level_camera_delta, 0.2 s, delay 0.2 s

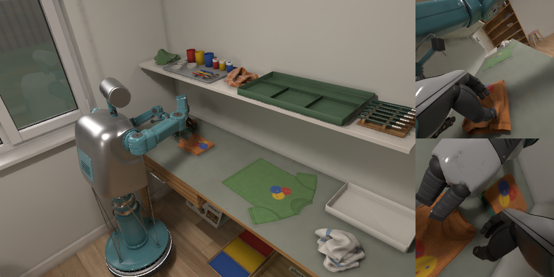R -197 969 1756, 56 81 -18, -54 52 66, 32, tips 15 23 125, 21 70 125, 4 71 125. L -294 977 1667, 25 93 -26, -87 34 36, 32, tips 15 -23 124, 21 -70 126, 4 -71 125. Base. Camera 1875, -5 52 85, 100 9 0

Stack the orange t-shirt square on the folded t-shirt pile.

R509483496521505515502t500499500i500502500m500500500 L499479484509479516503t500501500i500499500m500499500 B500500500
